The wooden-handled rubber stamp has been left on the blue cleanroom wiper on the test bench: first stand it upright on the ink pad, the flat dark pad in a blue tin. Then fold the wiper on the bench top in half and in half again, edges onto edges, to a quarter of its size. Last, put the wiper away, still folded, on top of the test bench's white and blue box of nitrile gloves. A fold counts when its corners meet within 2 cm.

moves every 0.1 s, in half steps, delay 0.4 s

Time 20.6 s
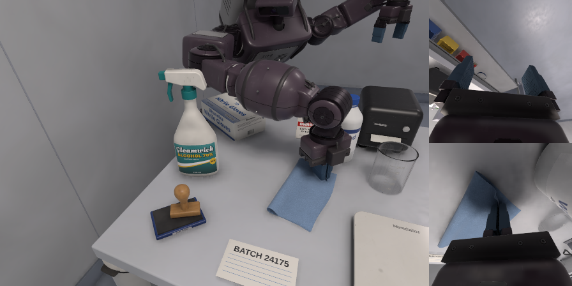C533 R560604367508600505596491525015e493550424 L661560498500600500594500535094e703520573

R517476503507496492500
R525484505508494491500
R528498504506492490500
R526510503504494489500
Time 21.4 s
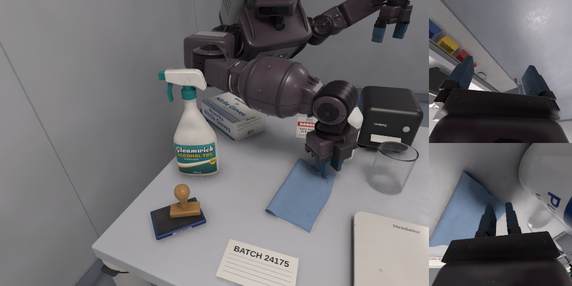C533 R565601368515598510594483529021e496551423 L661560498500600500594500535094e703520573

hold
hold
R496486500e497484501
R487466495501506503504
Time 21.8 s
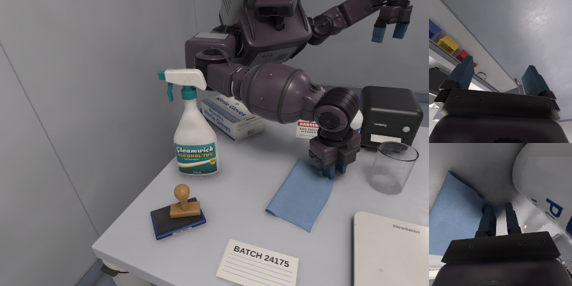C533 R567603368519597513592478531021e497553423 L661560498500600500594500535094e703520573

R467454481498528511500
R450460471499552518509
R443472463498570520500
R448482466498578520514
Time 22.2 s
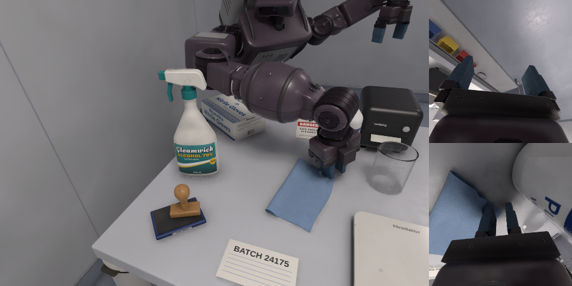C533 R566600368519597513593478530021e496550423 L661560498500600500594500535094e704520573

R459488472500582516500
R470496480502586513505
R477504487502590508500
R484504488500592507505e502490501
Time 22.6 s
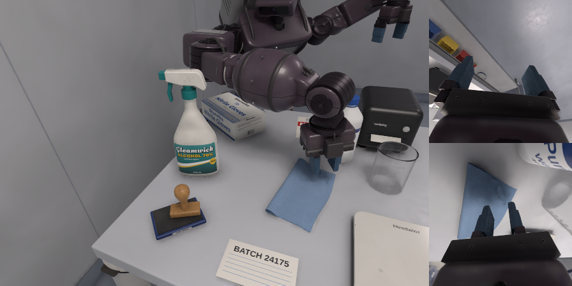C533 R556594361509599505598491485035e494545424 L661560498500600500594500535094e704520573

R483504490501592505500
R487504490501592505505
R484510491501592505500
R487508490500592504505
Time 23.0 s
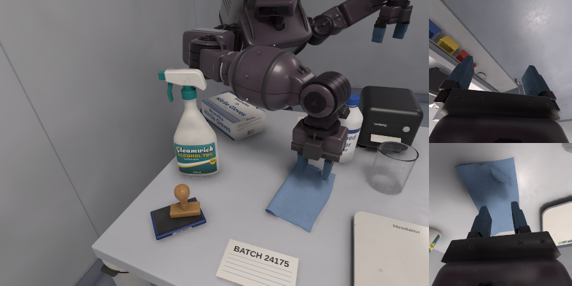C533 R550594357504600501570499428045e494544424 L661560498500600500594500535094e704520573

R488506493499592502500
R491506495499590502505
R493510496502588501500e502496501
R497508498500582500500
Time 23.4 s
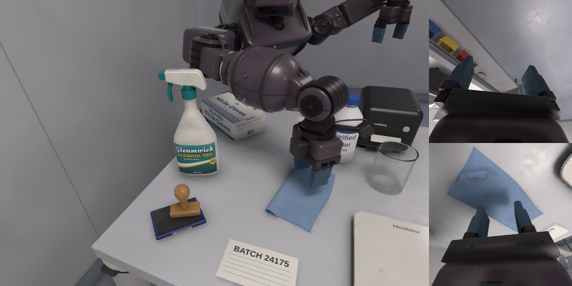C533 R548595355500600501510501400055e495544424 L661560498500600500594500535094e704520573

R497502501500552500500
R497500501500520500500
hold
hold
